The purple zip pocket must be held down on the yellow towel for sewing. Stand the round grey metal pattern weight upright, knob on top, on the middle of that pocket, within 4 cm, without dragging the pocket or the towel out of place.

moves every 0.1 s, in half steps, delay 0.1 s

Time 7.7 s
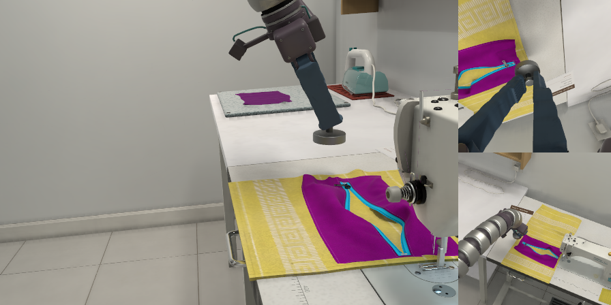C517 R538546430541591509510486598019e453446427

R517494399500518500500
R520496403500516498500
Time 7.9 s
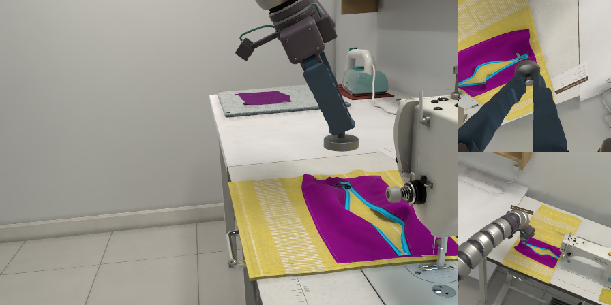C517 R539546422540592507516486598019e454447424

R519504405500514498500
R518526420499510496500
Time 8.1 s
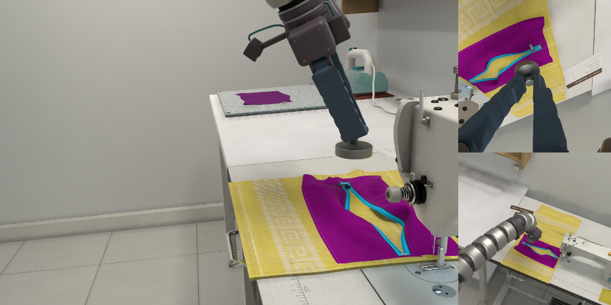C517 R542546408540592504522486596019e456455416

R515546441499506496500
R507552470
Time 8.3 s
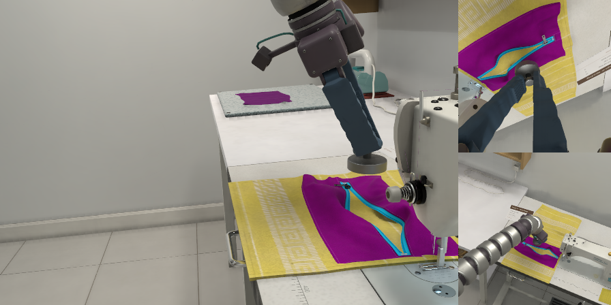C517 R544552401540591503525486596019e457463412

R502542491
R500530500e501524498
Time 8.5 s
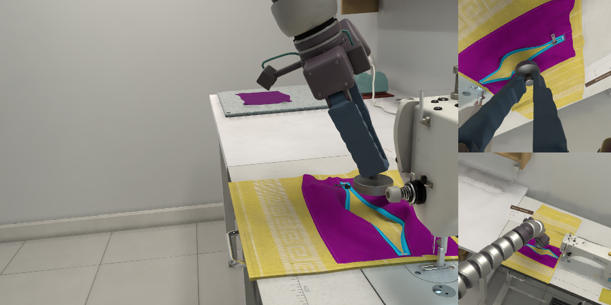C517 R545556400541591503525486596019e457467411

R500518500
R496514501e504516491
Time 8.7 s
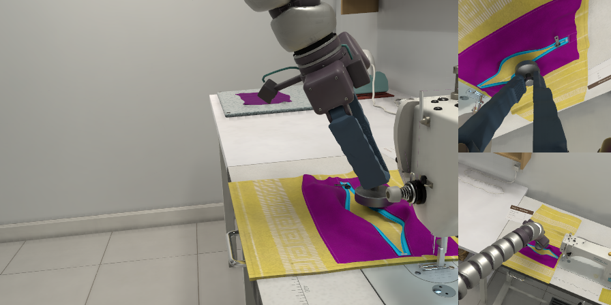C517 R545560400541591502525486596019e458470411

R496512501
R496508499e502502491
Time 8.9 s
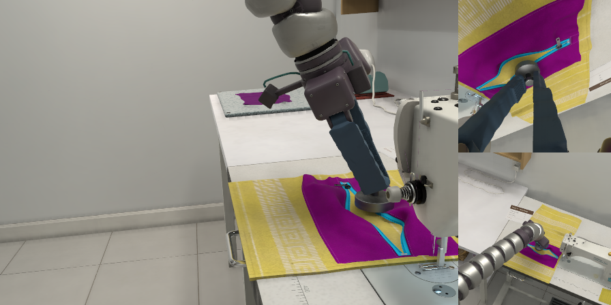C517 R546561400541591503525486596019e458471410

Re501506496
R494494499
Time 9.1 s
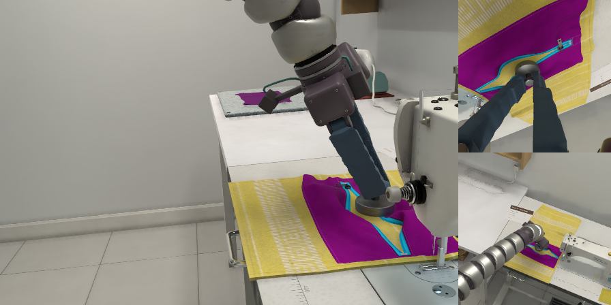C517 R545563400542591503525486596019e458470409

hold
R498496500
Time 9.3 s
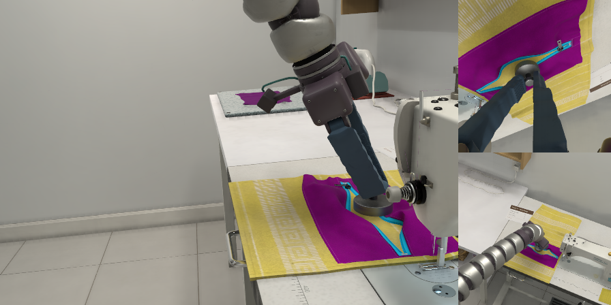C517 R545563400541591503525486596019e458470409

hold
hold
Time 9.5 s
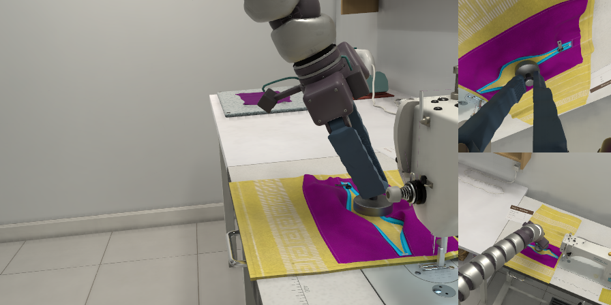C517 R545563400541591503525486596019e458470409

hold
hold
